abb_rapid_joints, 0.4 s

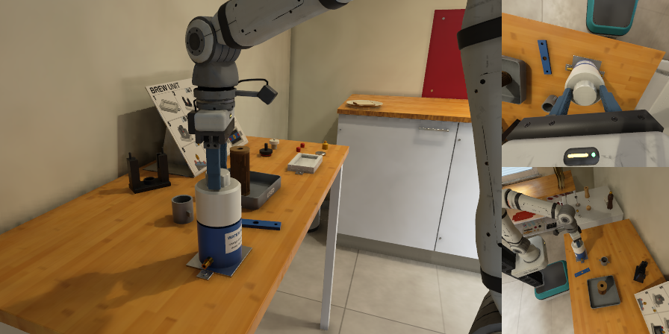R joints 27 10 100 0 70 -37, 478 -210 169, 0 0 -100, -17 99 0, 54. Torso joints 405. Camera 265 350 395, 25 -91 -33, -97 -26 0
MoveAbsJ [26.7,9.9,100.1,0.2,69.9,-36.5], vmax, fine, tool0;
g_MoveTo 53.9;
Set_torso [405.0];

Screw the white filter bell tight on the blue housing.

MoveAbsJ [26.8,10.1,99.8,0.3,70.2,-88.0], vmax, fine, tool0;
